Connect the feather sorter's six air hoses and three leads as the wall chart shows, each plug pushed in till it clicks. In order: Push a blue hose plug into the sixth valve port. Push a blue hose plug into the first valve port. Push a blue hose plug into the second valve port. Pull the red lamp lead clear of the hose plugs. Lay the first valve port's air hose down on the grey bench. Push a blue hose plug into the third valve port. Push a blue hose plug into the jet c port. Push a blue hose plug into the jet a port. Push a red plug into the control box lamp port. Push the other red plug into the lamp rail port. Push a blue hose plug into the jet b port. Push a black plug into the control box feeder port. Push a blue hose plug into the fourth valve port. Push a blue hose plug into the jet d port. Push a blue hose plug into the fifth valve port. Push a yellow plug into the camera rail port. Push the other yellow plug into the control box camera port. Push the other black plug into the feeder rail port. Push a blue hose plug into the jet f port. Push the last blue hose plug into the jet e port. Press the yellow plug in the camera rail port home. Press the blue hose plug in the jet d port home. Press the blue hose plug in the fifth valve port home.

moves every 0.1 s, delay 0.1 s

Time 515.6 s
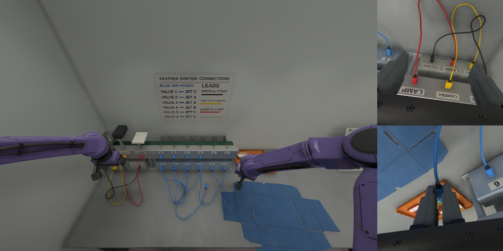C538 R578667342516593533411499545013e598548286 L417635331501599516400501500094e394532257 E500538

R481487509500484500500
R481488511500484500500
R482488512500484500500e501499499
R482489514500484500500
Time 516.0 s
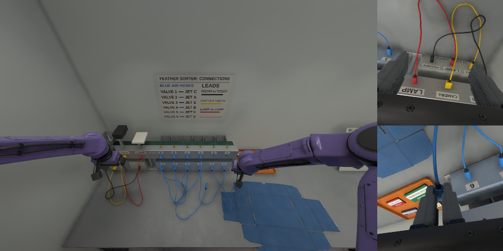C538 R571662346509593536403500526013e597545285 L417635331501599516400501500094e394532257 E500538

R481489516500484500500
R482491521500485500500
R482492524500487501500
R487495525500492501500
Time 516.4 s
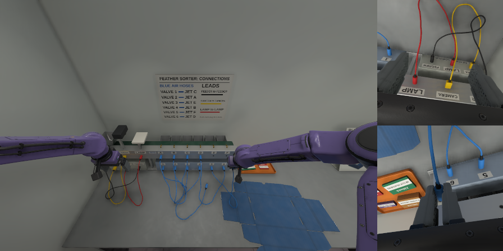C538 R564658352502593537400500506013e597546285 L417635331501599516400501500094e394532257 E500538

R492497523500496500500
R497499519
R499500514
R500500507
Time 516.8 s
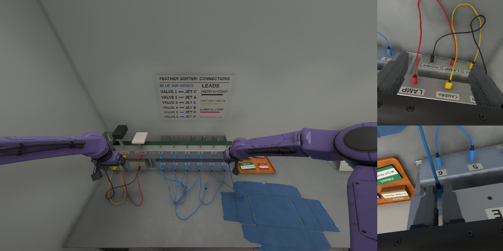C538 R561656360499593536400500498013e595550288 L417635331501599516400501500094e394532257 E500538

hold
hold
R500500500
hold
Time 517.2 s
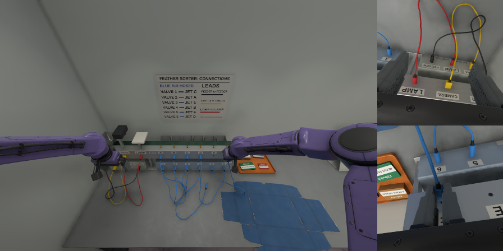C538 R560657362499593537400500498013e595550289 L417635331501599516400501500094e394532257 E500538

hold
R500500501
R500499502
R500499503
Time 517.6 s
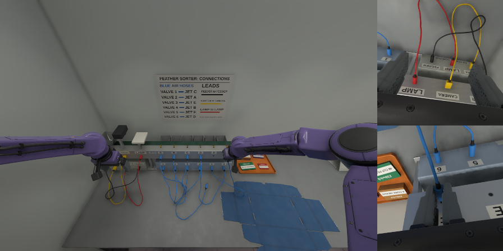C538 R561657362499593537400500498013e595551289 L417635331501599516400501500094e394532257 E500538

R500499503
R500500503e504505500
R500499504
R500499504
